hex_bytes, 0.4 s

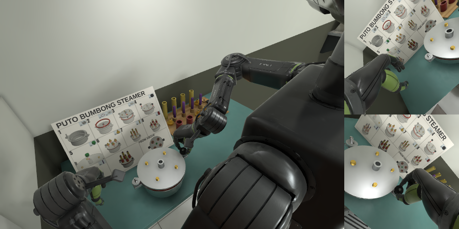R 14 542 458, 0 100 0, -77 -1 64, 12, tips 13 28 125, 16 67 125, 6 44 70, -10 41 62, -21 41 56. L -245 499 263, 0 100 0, 35 0 -94, 36, tips 15 -21 124, 24 -72 125, 7 -72 125, -10 -40 66, -21 -39 60. Base. Camera 1470, -4 62 78, 100 6 0

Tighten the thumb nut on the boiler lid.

7FF7FE804800800800CAC7AB72882680D8D5826800800800800800800800800800800800800800800800A10800800800800800800800800800800800800800800800800800800
